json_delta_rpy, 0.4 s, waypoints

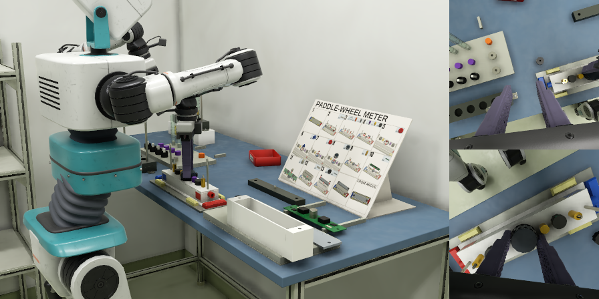R 353 44 72, 0 0 -100, 61 79 0, 47. L 373 262 249, 32 -6 -94, -18 -98 0, 44. Base. Camera -457 -1385 550, 54 81 -24, 83 -55 -1

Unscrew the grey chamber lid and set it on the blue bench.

{"right": {"position": {"x": -0.1, "y": 0.0, "z": 1.7}, "rotation": {"roll": 0.0, "pitch": 0.0, "yaw": 2.5}, "grip": 0.31}, "left": {"position": {"x": -0.1, "y": 0.0, "z": 0.1}}}
